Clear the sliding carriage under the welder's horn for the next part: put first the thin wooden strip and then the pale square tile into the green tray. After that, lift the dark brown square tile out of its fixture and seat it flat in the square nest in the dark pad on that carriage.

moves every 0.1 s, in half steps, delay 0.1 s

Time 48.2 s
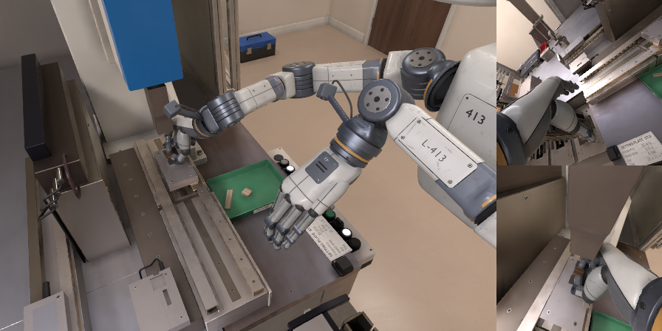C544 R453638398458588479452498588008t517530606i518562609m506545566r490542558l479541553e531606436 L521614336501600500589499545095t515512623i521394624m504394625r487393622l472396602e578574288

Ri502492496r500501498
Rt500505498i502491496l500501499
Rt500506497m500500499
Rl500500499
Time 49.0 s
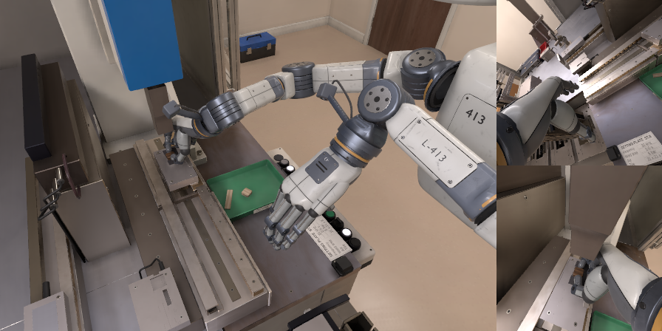C544 R453638399457588480454497589008t517530607i518562609m506545563r490543556l478542551e530606436 L521615336501600500589499545095t515512623i521394624m504394625r487393622l472396602e578574288

R498502502500502500500t500502499i500494497
Rt500501499i500495498m500500501r500500501l501500501
R500502500m500500502
Rt500502498r500499502l501499502
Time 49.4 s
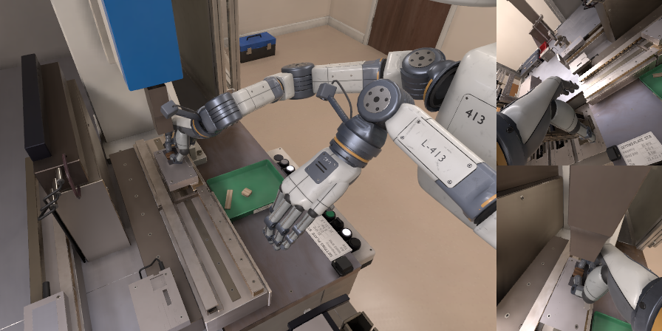C544 R452638399457588481455498589008t517530607i518562608m506545564r490543557l478542551e530607435 L521615336501600500589499545095t515512623i521394624m504394625r487393622l472396602e578574288

R500502500m500500502
hold
hold
hold
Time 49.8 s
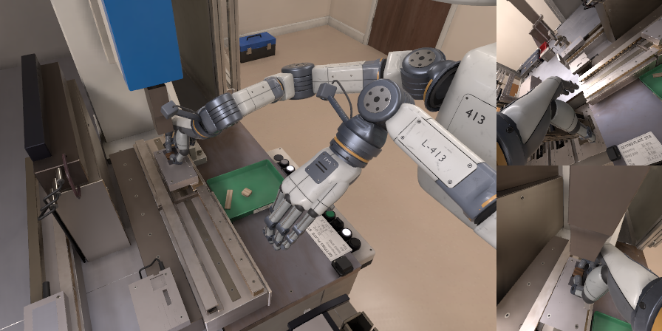C544 R452639399457588481455498589008t517530607i518562609m506545566r490542558l479541553e530607435 L521614336501600500589499545095t515512623i521394624m504394625r487393622l472396602e578574288

hold
Rt500501499i501497498
Rt499500500i500499500
Rt500498500i500502500
Rt499495500i499505500
Rt499489500i499512499m500500502r500500502l500500502
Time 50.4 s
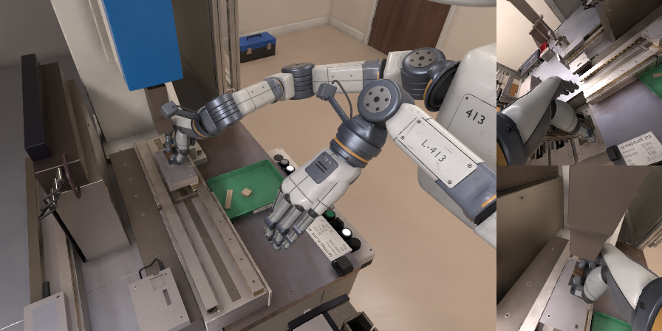C544 R452639399457588481455498589011t517528606i518564609m506545566r490542559l479541553e530607435 L521615336501600500589499545095t515512623i521394624m504394625r487393622l472396602e578574288

Rt497487500i498513499m500499505r500499504
R500500498t498488499m500500505r500499505
Rt498490500i500503500m500499505r500499504l500500502
Rr500499503
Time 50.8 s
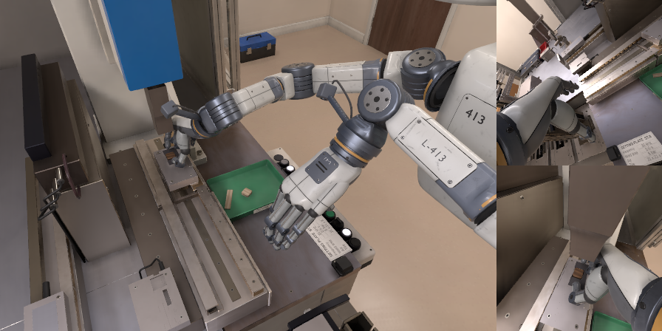C544 R452638399457588481455498589030t516515607i516577608m506544572r490541564l478540555e530607435 L521614336501600500589499545095t515512623i521394624m504394625r487393622l472396602e578574288

Rm500500502r500500502l500500502
Rm500500501l500500502
R500502500r500500501
R504498502t500498498m500500501
R510492503502496500500t500499498l500499501
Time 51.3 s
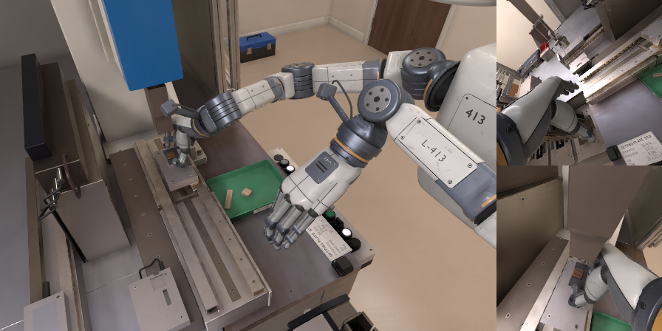C544 R453638399457588481455498589032t515513608i516576608m506543574r490540566l478540558e530606436 L521615336501600500589499545095t515512623i521394624m504394625r487393622l472396602e578574288

R521486506500488502500t500501498l501499502
R533482510500476502500t501504499l501499501
R546482511500468500500
R556482509500468500500
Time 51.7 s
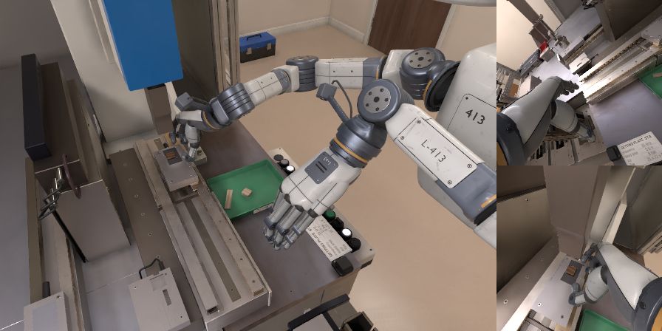C544 R460634401460588474442497581028t516516607i516576608m506543574r490540566l479539559e535604446 L521615336501600500589499545095t515512623i521394624m504394625r487393622l472396602e578574288

R563480508500468500500
R565478508500466500500
R563480507500468498500
R557482505500472498500
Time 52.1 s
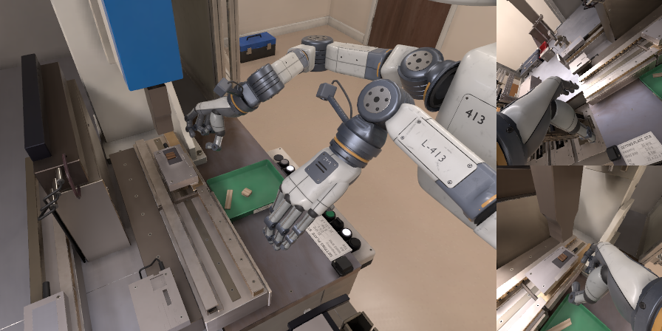C544 R474630402468588466424497565028t516517607i516576608m506543574r490540566l479539559e546597460 L521614336501600500589499545095t515512623i521394624m504394625r487393622l472396602e578574288

R543484505500478500500
R527490503500486500500
R514496502500492498500
R506500501
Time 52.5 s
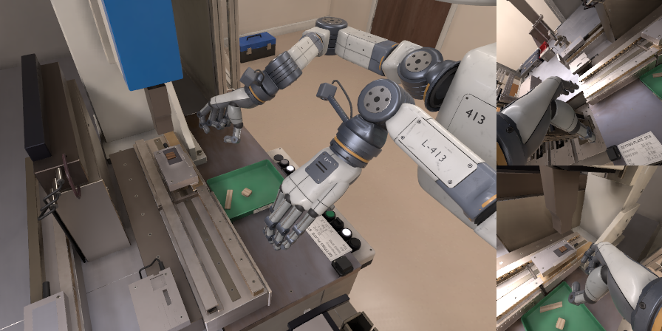C544 R481628402472588462417497556028t516517607i516576608m506543574r490540566l479539559e552591465 L521615336501600500589499545095t515512623i521394624m504394625r487393622l472396602e578574288

R502500500
hold
hold
hold
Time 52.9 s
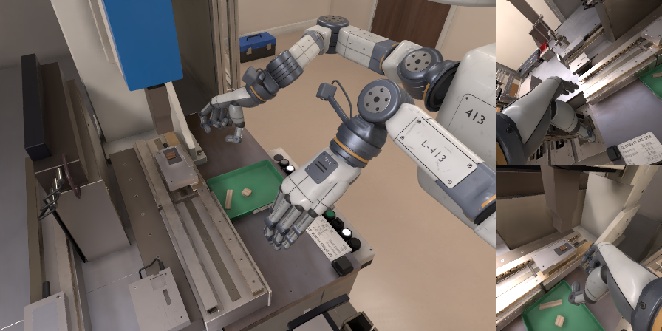C544 R482627402473588462416498555028t516517607i516576608m506543574r490540566l479539559e553590465 L521615336501600500589499545095t515512623i521394624m504394625r487393622l472396602e578574288

hold
hold
hold
hold
